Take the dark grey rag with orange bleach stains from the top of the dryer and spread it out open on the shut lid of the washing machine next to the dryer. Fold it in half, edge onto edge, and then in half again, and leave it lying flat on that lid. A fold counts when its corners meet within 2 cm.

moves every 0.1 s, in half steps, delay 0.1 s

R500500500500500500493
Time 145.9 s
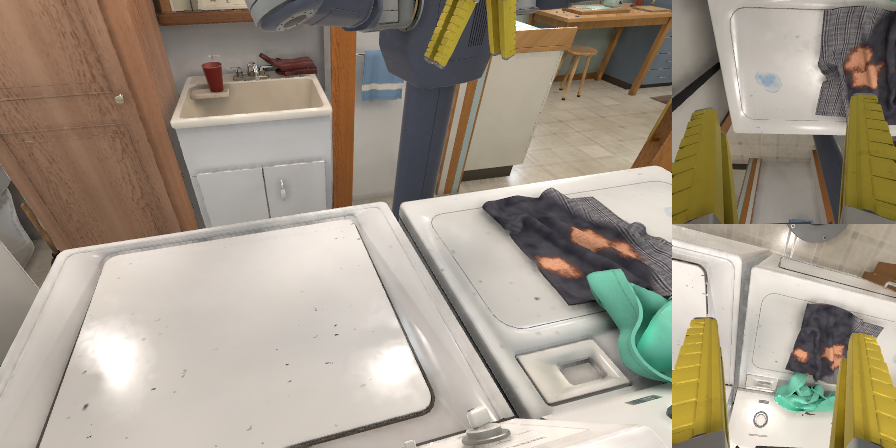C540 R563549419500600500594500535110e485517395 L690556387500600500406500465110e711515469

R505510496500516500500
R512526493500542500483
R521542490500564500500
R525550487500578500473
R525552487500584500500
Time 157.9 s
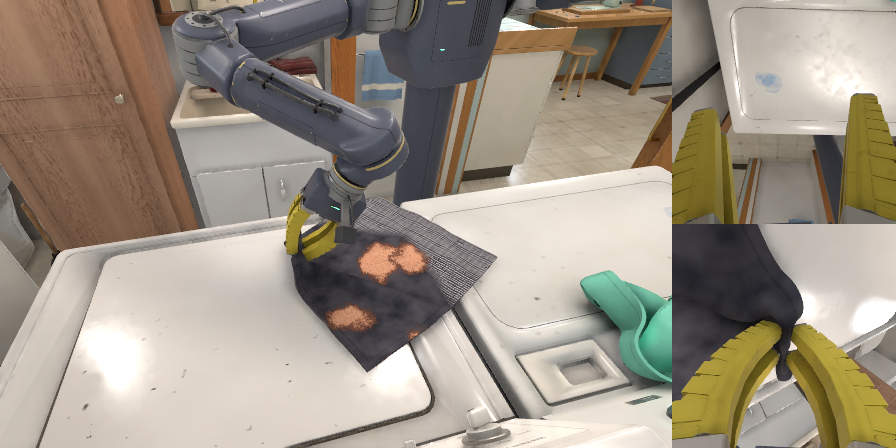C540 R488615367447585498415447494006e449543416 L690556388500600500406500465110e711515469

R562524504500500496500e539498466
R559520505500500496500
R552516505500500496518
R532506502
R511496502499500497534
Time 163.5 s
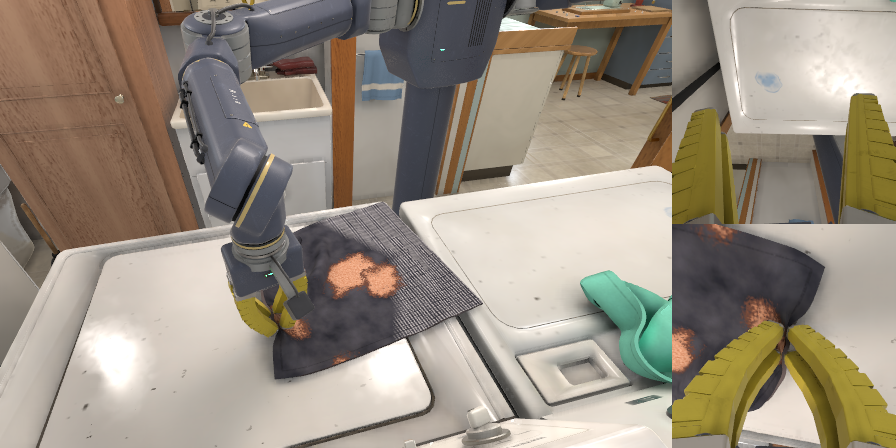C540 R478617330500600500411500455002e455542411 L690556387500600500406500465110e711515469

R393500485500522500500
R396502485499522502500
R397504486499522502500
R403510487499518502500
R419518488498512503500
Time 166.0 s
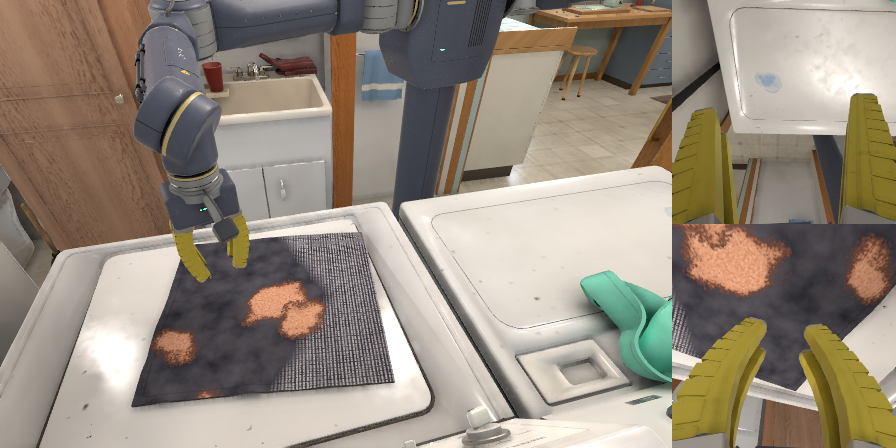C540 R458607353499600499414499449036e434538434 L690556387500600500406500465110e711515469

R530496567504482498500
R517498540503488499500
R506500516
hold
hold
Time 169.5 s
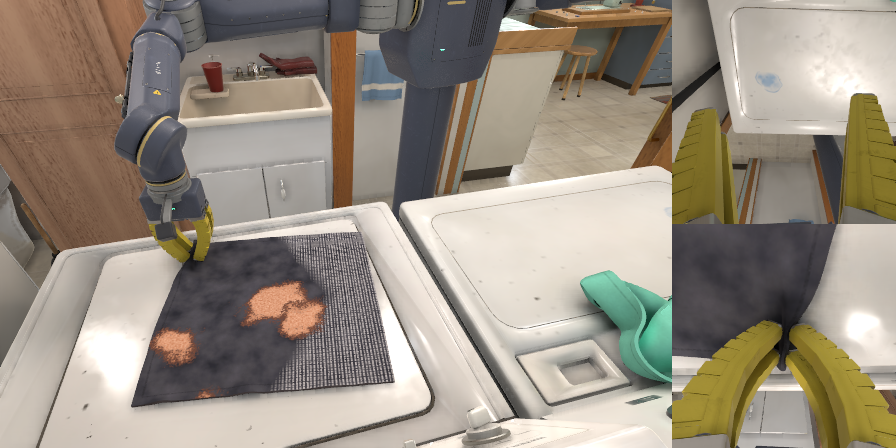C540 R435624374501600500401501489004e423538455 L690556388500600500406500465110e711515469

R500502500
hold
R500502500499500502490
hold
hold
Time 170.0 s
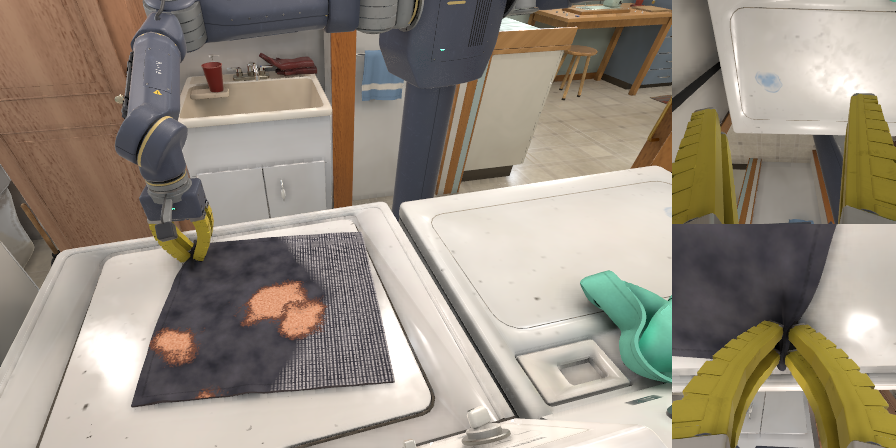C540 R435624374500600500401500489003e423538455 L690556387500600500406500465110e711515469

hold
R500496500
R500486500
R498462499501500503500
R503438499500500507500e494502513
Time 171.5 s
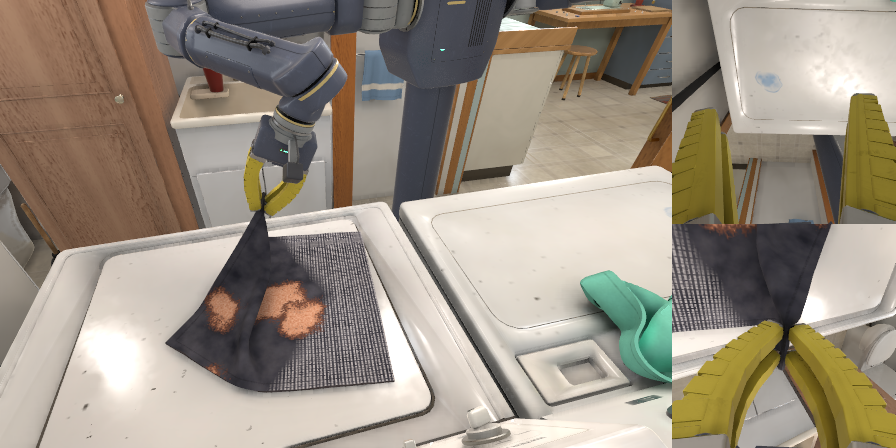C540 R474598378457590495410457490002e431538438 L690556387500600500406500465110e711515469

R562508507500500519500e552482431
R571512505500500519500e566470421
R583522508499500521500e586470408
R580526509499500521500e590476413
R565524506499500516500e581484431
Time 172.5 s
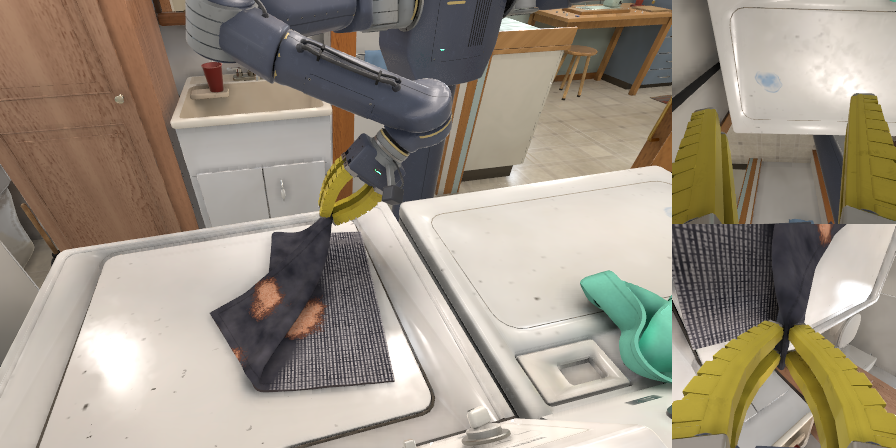C540 R500605380436577492424436491002e460531407 L690556387500600500406500465110e711515469

hold
R515518503e519502486
R530538505e539502473
R534548506e544508469
R528548504e535518475
R519546503501502498500
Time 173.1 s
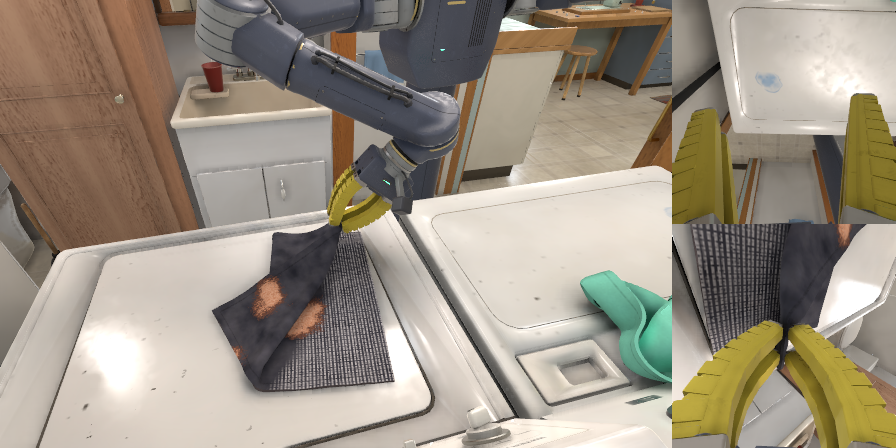C540 R505611381436577493424436491002e466531403 L690556387500600500406500465110e711515469

R513540501501500498522
R506518502
R502496501500500500537
R501484498
R501480498
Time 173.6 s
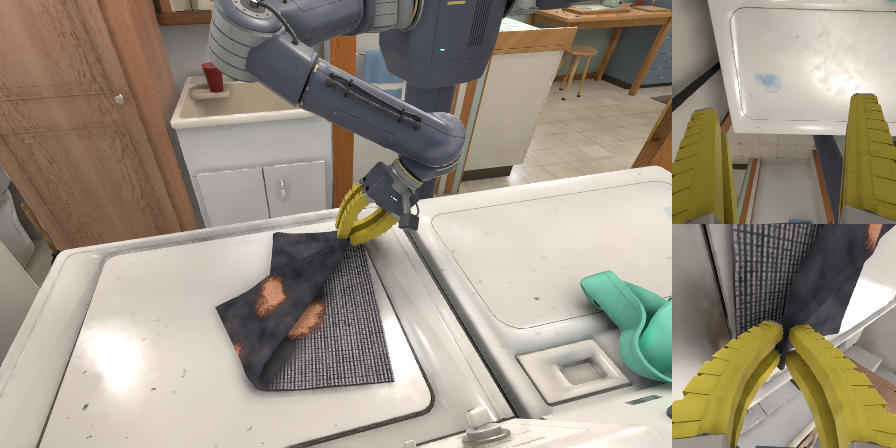C540 R508618382436577493424436491007e470535401 L690556387500600500406500465110e711515469

R500480500
R499482502
R500488500
R500496500
hold
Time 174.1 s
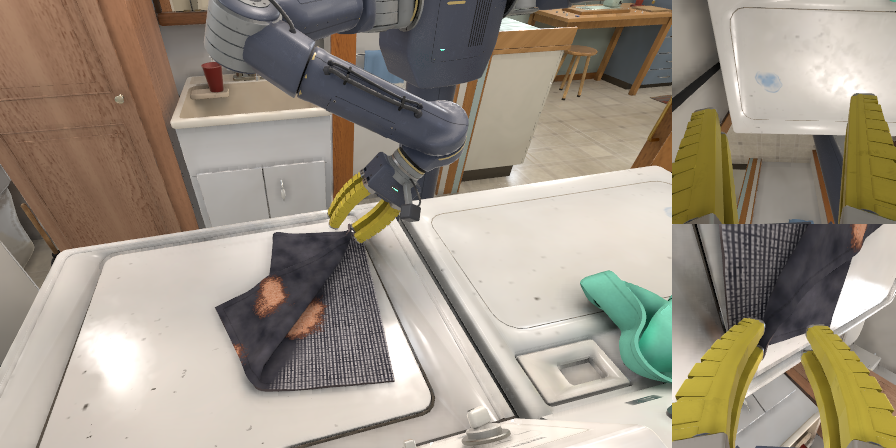C540 R508614382436577493424436491039e469532401 L690556387500600500406500465110e711515469

hold
R480494482501502479500
R462486463505502456500
R441480452506504439500
R436476444503508433500
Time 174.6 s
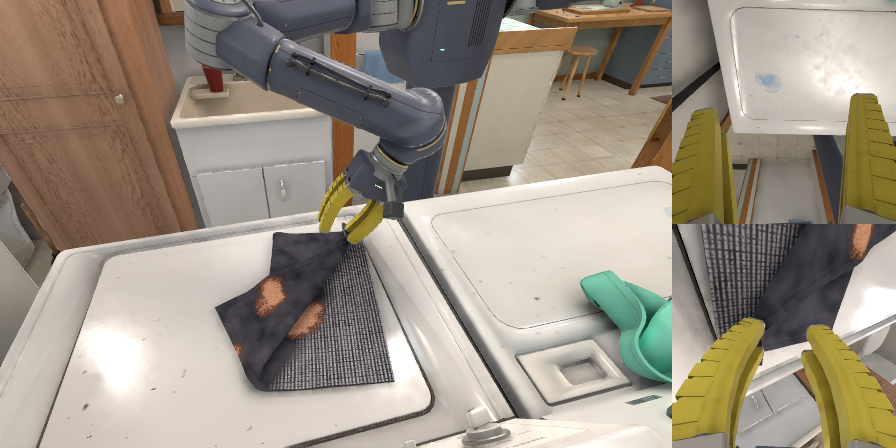C540 R503612377453588496412453491039e458534408 L690556387500600500406500465110e711515469

R430476438501516436500
R423478435498526444500
R418488435496540462500
R416494438496556481500
R417500441497564493500
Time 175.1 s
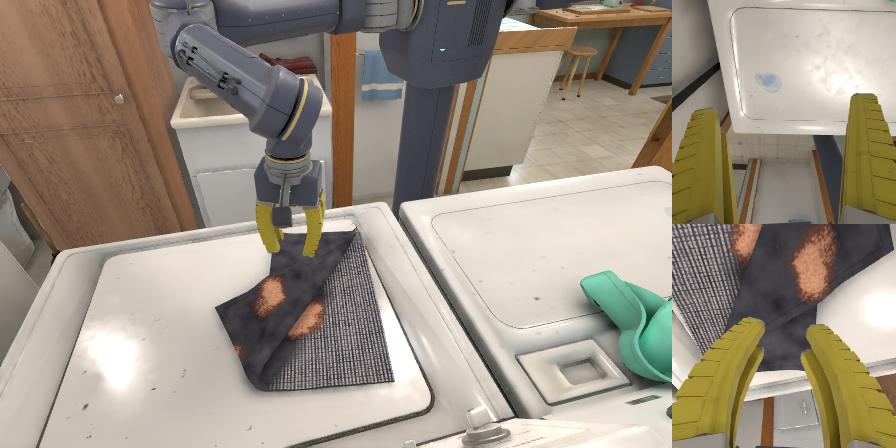C540 R483607360497600501401497515039e437537430 L690556388500600500406500465110e711515469

R418502442498568499500
R417504444497570501500
R421504446497568501500
R434502455497556501500
R449502465500544500500
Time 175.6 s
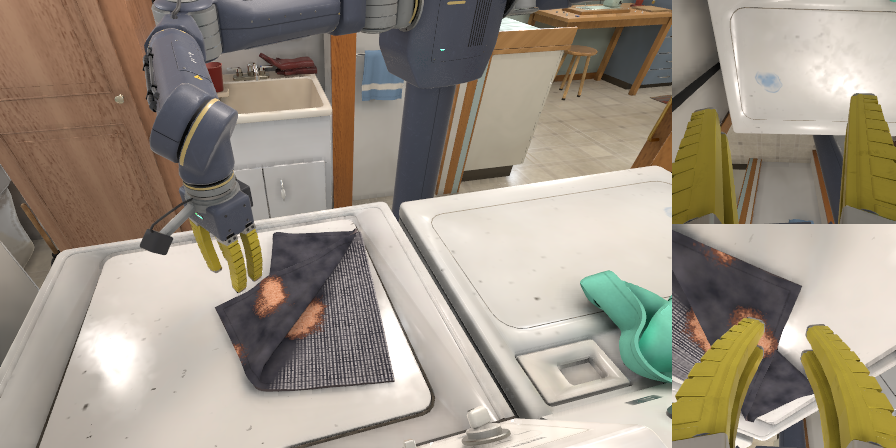C540 R462608346500600501428500569039e438538428 L690556387500600500406500465110e711515469

R473502480499524502500
R491500492499508502500
hold
hold
R502522501499502502500e500498500
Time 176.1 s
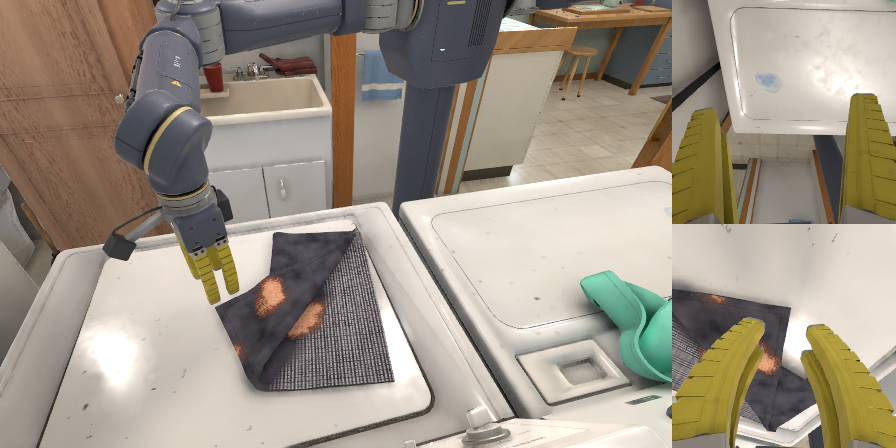C540 R457608342500600501439500579039e440538426 L690556387500600500406500465110e711515469

R505542503500504500500
R509552504500504500500
R508552505498504499500
R508548505498504499500
R506542502500504500488
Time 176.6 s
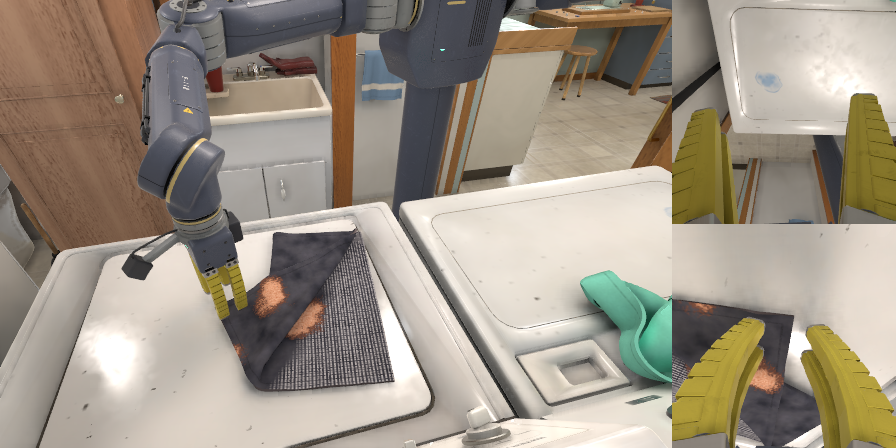C540 R459619343500600500442500581039e441540425 L690556387500600500406500465110e711515469

R507526497
R506510494500500500479
R504506493
R505506492500500500490
R505504492500500500490
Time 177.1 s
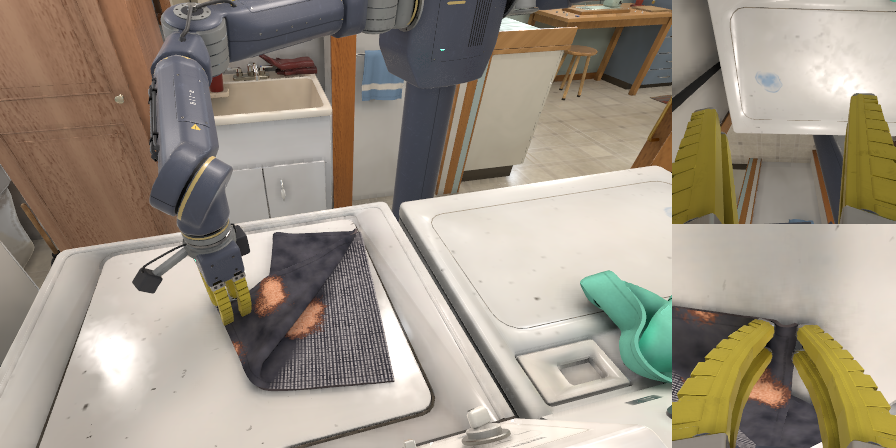C540 R460624342500600500443500582019e443541423 L690556387500600500406500465110e711515469

R505504492500500500491
R504504493500500500493
R503504495500500500494
hold
R500502500
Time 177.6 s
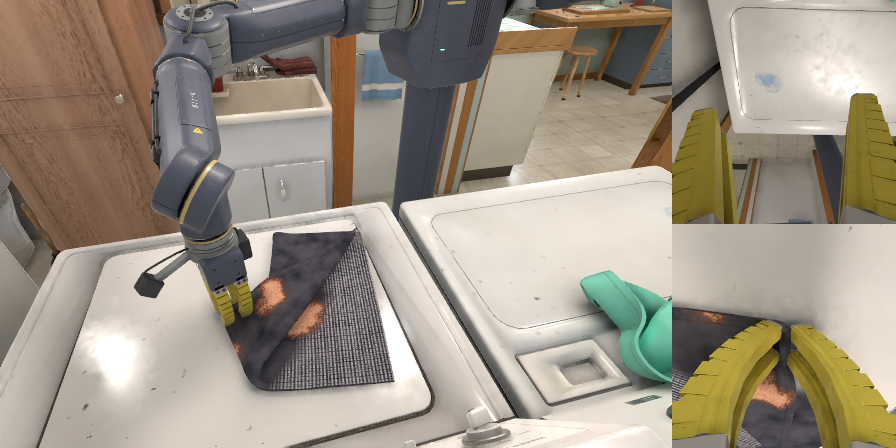C540 R462624340501600500443501582006e444542422 L690556388500600500406500465110e711515469

hold
hold
R500496500
R499484502501498503500
R501458506501494506500
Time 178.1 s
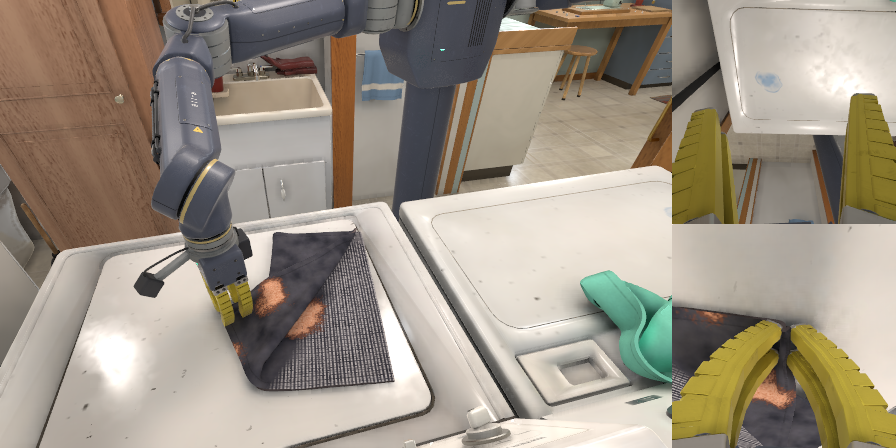C540 R462623340500600500443500582006e444541422 L690556387500600500406500465110e711515469

R509434508501486510500
R532420495501474517500
R553420477503462525500
R571434465505454532500e557464442
R577452462508450536500
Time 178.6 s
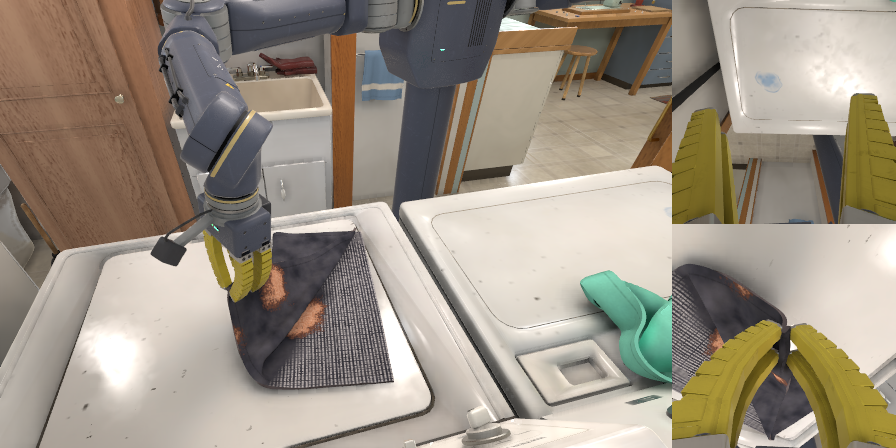C540 R471604337482598498424487564006e449535417 L690556388500600500407500465110e711515469

R582468458512448536500
R580482457515450536500
R579492459517452537500
R578500460514452538500
R579514459512452536500
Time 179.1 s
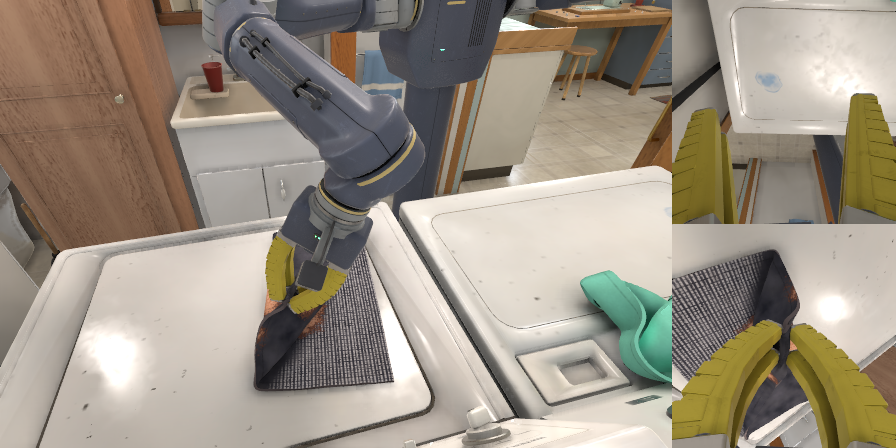C540 R491599327455589496413457525005e468528402 L690556387500600500406500465110e711515469

R577524459507452533500
R565528466501458527500
R550524475497468519490
R526516486496482509500
R509506497499494502500
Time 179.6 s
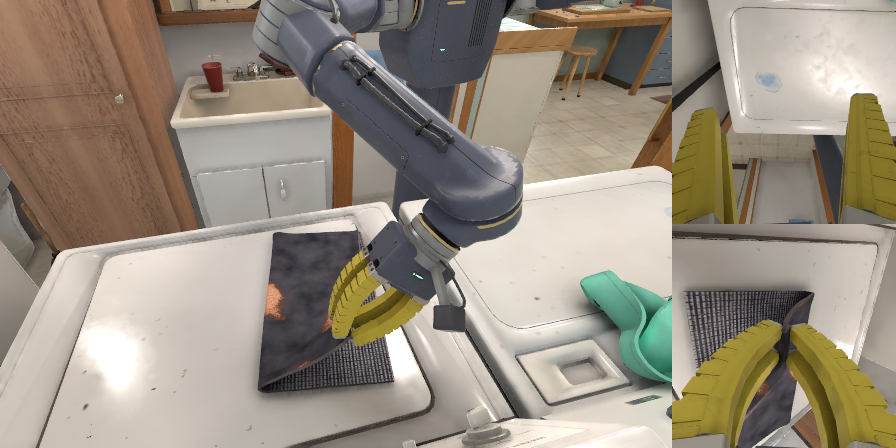C540 R508605318438576479424436493005e490529391 L690556387500600500406500465110e711515469

R500500500
hold
hold
hold
R500500500
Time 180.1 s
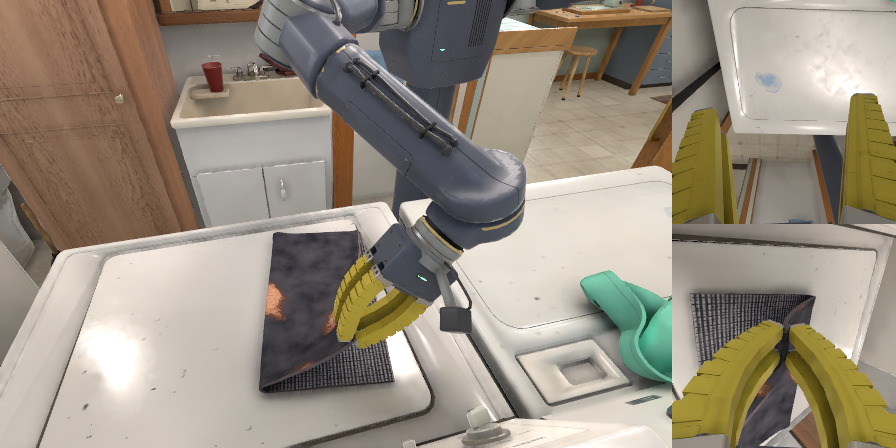C540 R508606318438576478424436493003e491529391 L690556387500600500406500465110e711515469

hold
R504504498
R516520494496496500500
R526536489491492499500
R529546488490492501500
R526546489491494499500
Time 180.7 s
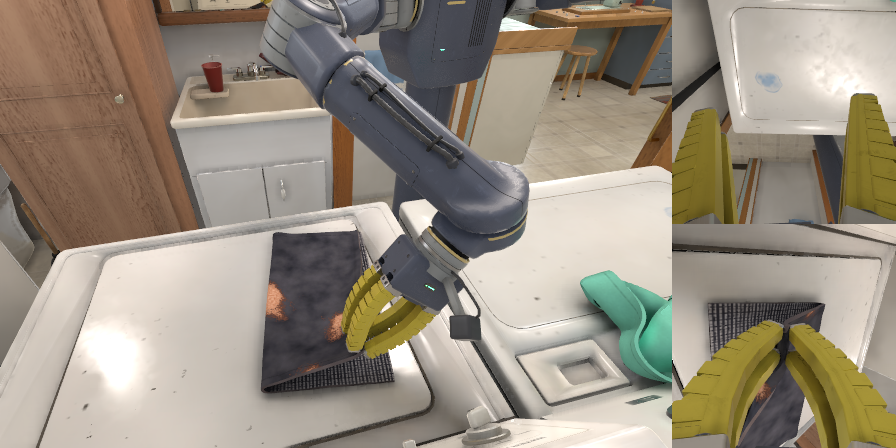C540 R512611316439575474424436493003e492532390 L690556387500600500406500465110e711515469

R518544490494494498500
R510536495496496500521
R507516497
R503494499500498500536
R500482500
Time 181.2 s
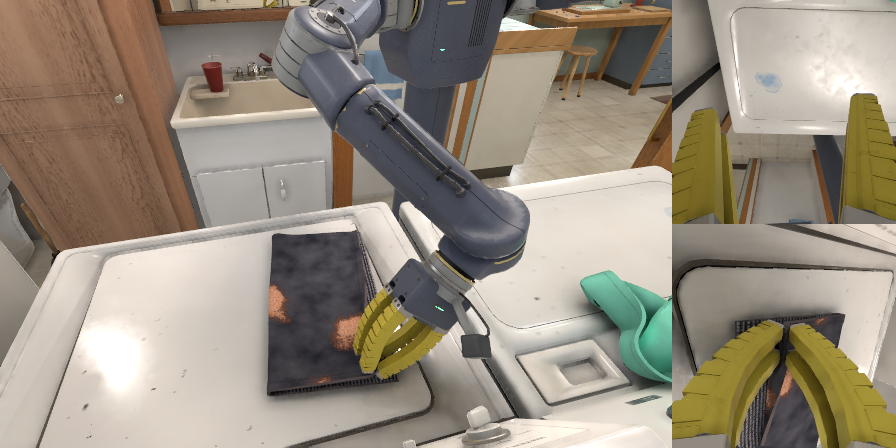C540 R515619315440574469424435493003e496539389 L690556387500600500406500465110e711515469

R497480501
R500480500
R500482500
R500490500
hold
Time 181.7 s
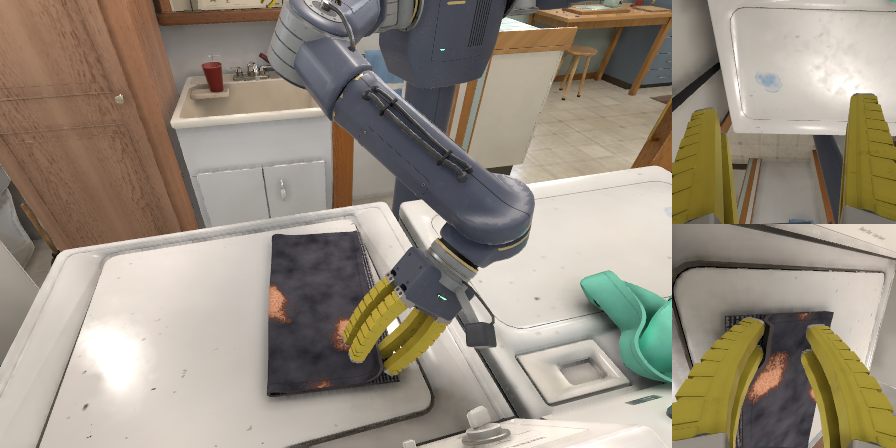C540 R515614315441574468424436492040e495535389 L690556388500600500406500465110e711515469

R500500500
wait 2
R498496506508494491500
R494490517519484479500
R486484529529474466500
R484482535537466457500
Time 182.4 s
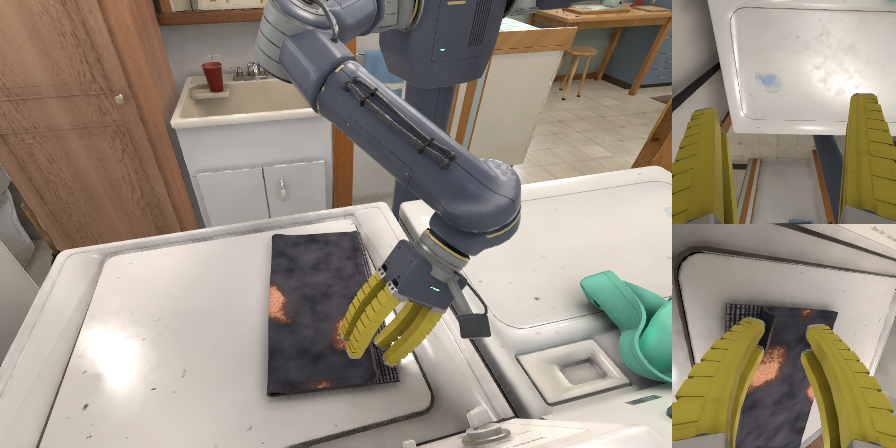C540 R514612318454585473418448477040e485533393 L690556387500600500406500465110e711515469

R484480540539462454500
R481480545539460454500
R477480557538456460500
R475484572533450467500
R475490586521448478500
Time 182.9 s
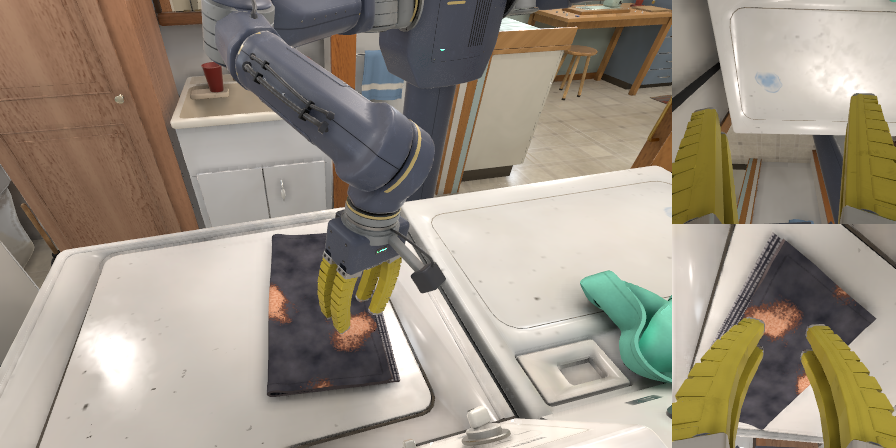C540 R509607332495600495425493434040e463532405 L690556387500600500406500465110e711515469

R473496597510448492500
R472502601503448499500
R472504601503448499500
R471504603503450499500
R471502603503450499500
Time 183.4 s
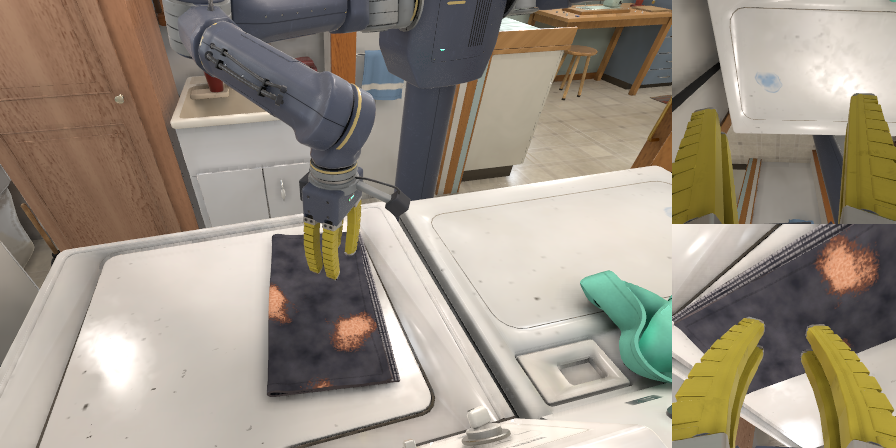C540 R502607358499600498464498407040e444534422 L690556387500600500406500465110e711515469

R471502603503448499500
R472502601504448500500
R476504589504456500500
R482502572503464499500
R487502546503476499500
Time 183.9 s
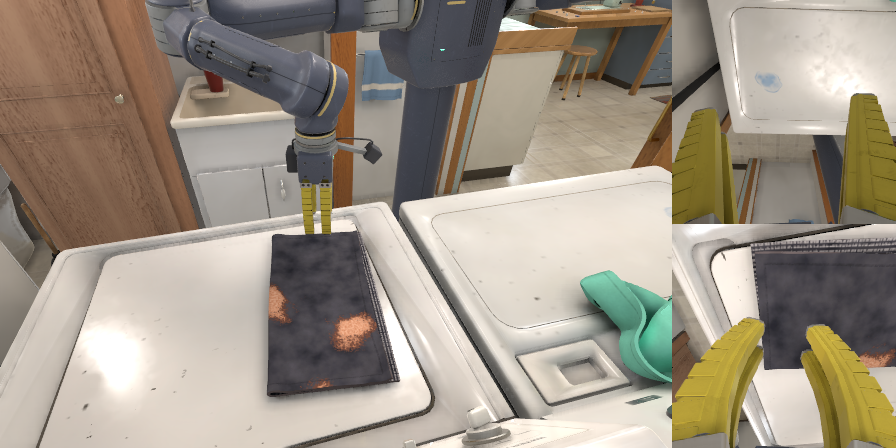C540 R495608381500600499502499400040e432537437 L690556388500600500406500465110e711515469

R494502520
hold
hold
R500502500
R498520499497500501500
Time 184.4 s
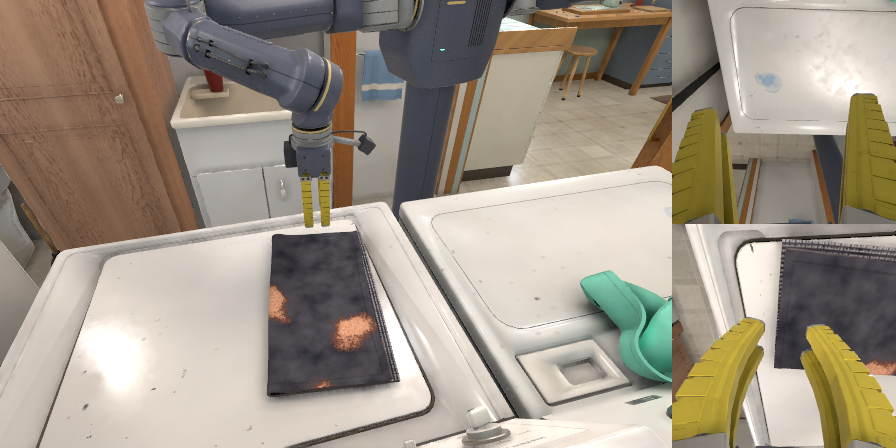C540 R494608385500600500509500400040e430538441 L690556388500600500406500465110e711515469

R497540498494498498500
R497550498491498499500
R497550498491498499500
R498546496491498499500
R498540496492498497490
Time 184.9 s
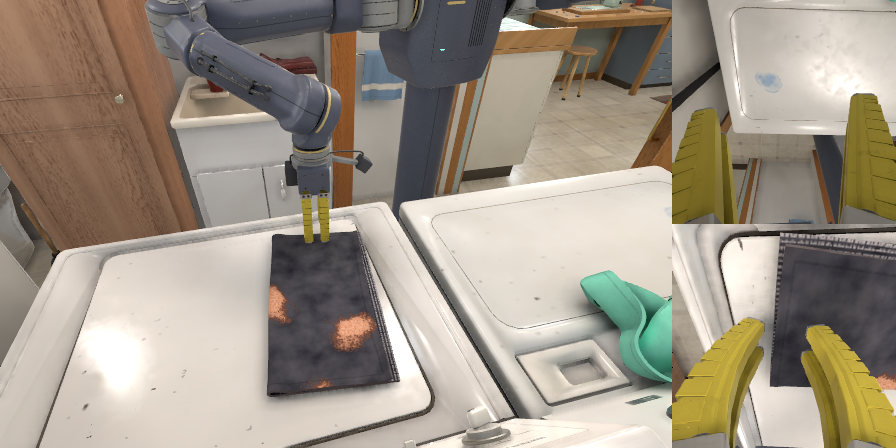C540 R494619384501600494511494401040e429539442 L690556387500600500406500465110e711515469

R499524494
R499510490497500501480
R500504488
R502504489500500500477
R502504489
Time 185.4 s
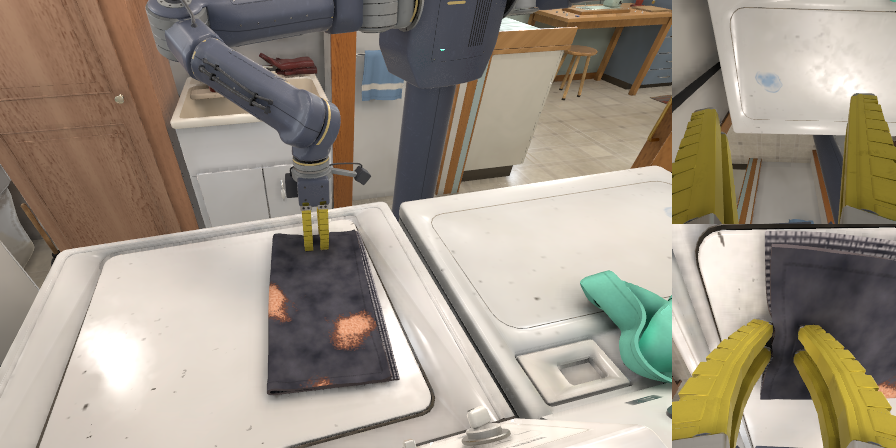C540 R494623382501600490512490401019e430539441 L690556387500600500406500465110e711515469

R500504488502500501492
R501502491502500501494
R500502496
R499502497
hold
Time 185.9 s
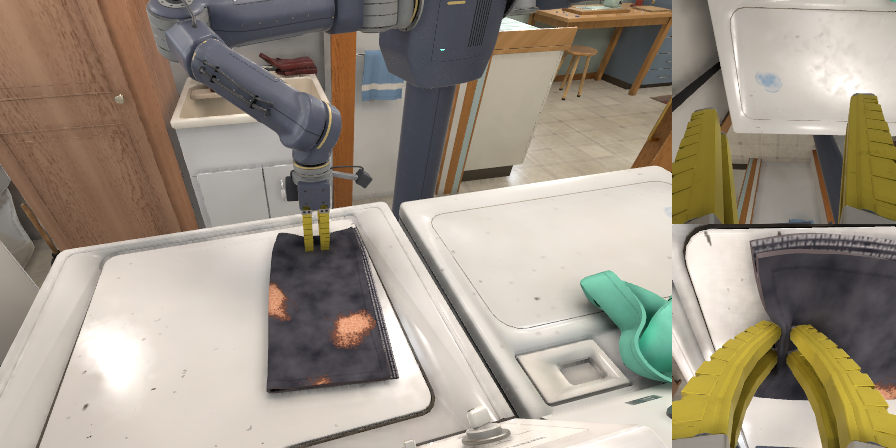C540 R494623380501600491512491401006e431539439 L690556388500600500406500465110e711515469

hold
hold
R500496500
R500486500
R500462504509500501500
R501442503516500501500
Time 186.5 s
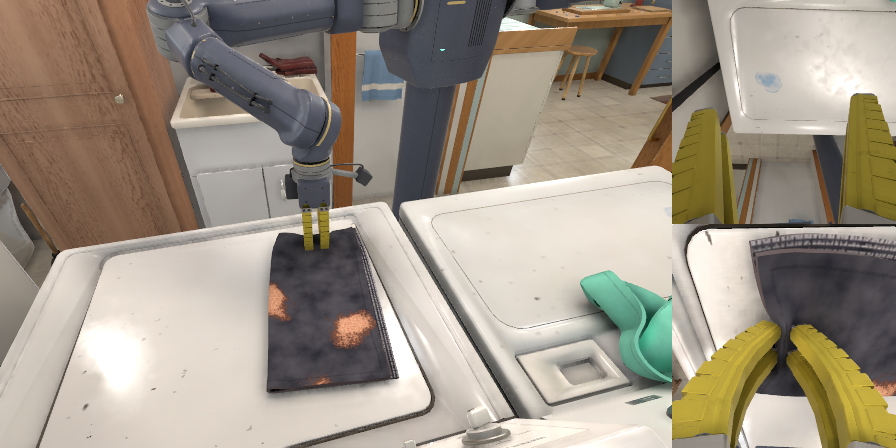C540 R494620380501600493512493401007e431539439 L690556387500600500406500465110e711515469

R505430474513500501500
R507430445509500501500e527476458
R511438421
R513448406
R514466402
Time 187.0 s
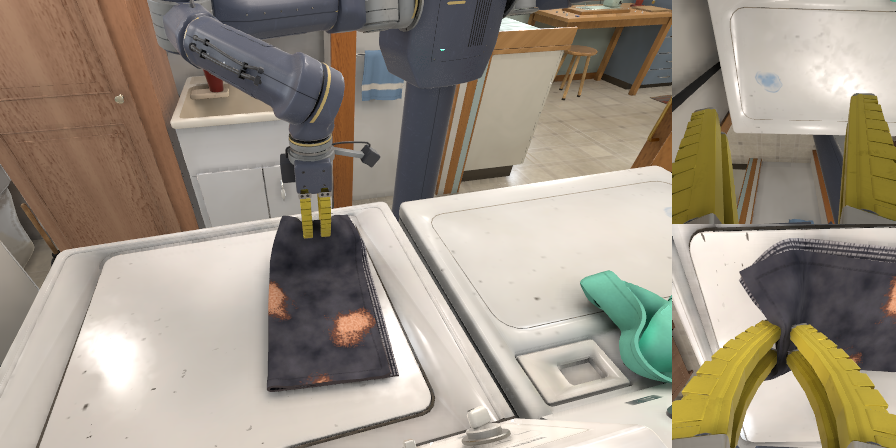C540 R495604368501600500512500401007e436534432 L690556388500600500406500465110e711515469

R514478402
R513490399
R513500399
R514512402
R512520408
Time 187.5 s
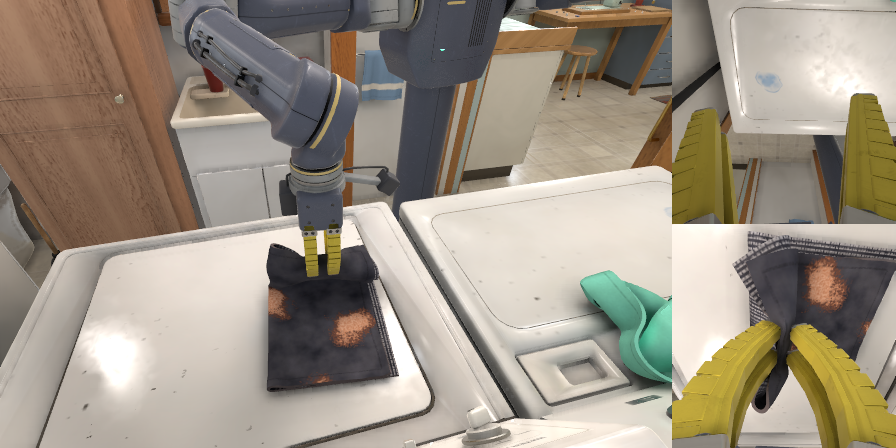C540 R499601341501600501512501401007e451530414 L690556387500600500406500465110e711515469

R510524423
R505522444
R502514471
hold
hold
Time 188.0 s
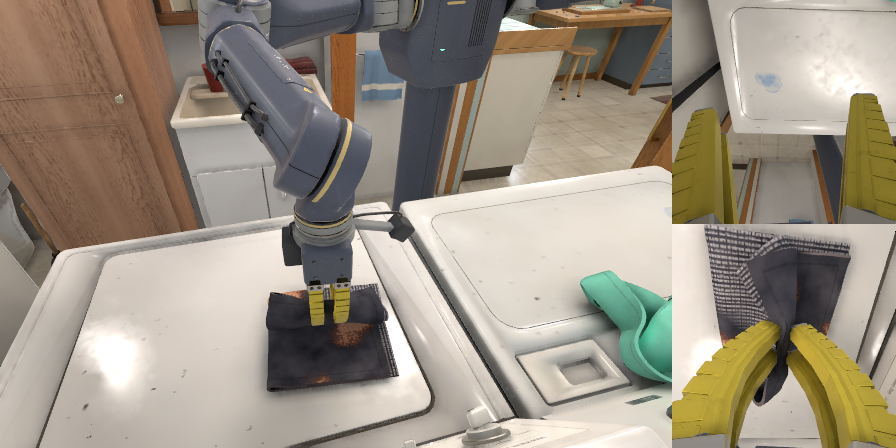C540 R501605326500600501512501401007e466531403 L690556387500600500406500465110e711515469

hold
hold
hold
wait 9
R501516487
R503532473
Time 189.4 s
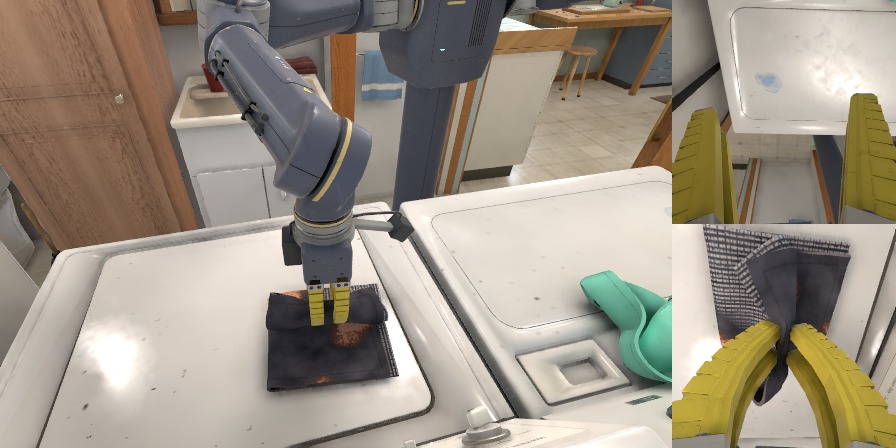C540 R501606326500600500512500401007e466532403 L690556387500600500406500465110e711515469

R502540471
R502540475
R501538484
R501534487499502502516
R500518493
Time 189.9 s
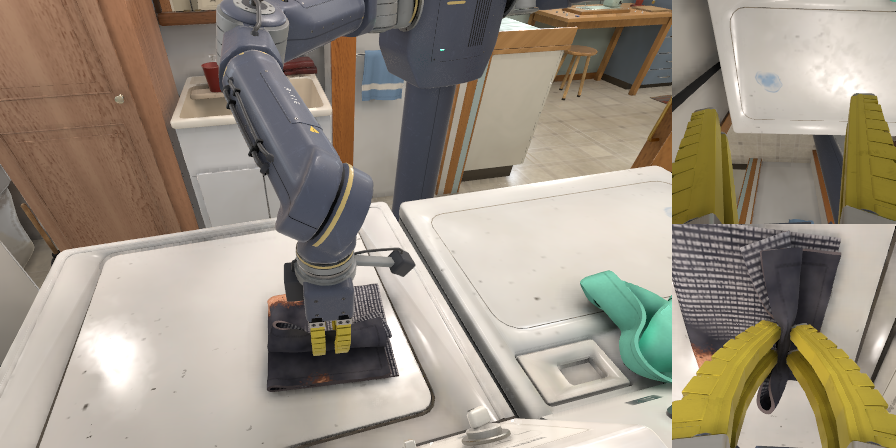C540 R501615320500600501512501401007e473537399 L690556387500600500406500465110e711515469

R501504498498500499531
R500496500
R500494500
R500490500
R500486500
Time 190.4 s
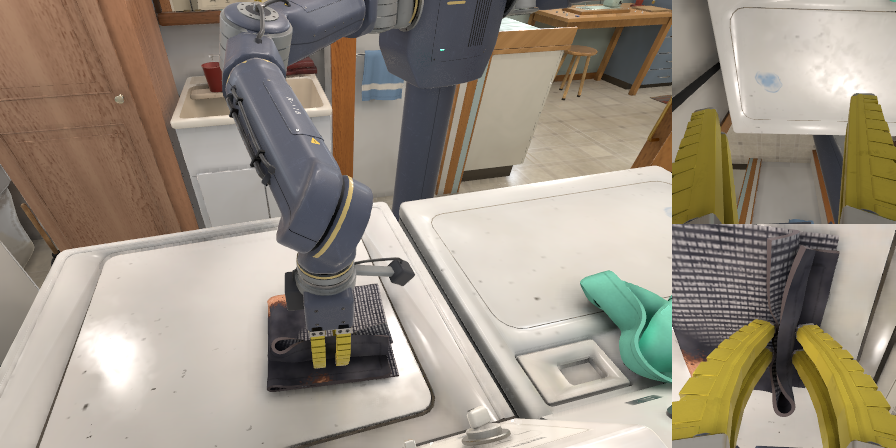C540 R502617319500600500511500401025e473538398 L690556387500600500406500465110e711515469

R500490500
R500496500
hold
hold
hold
R502476511
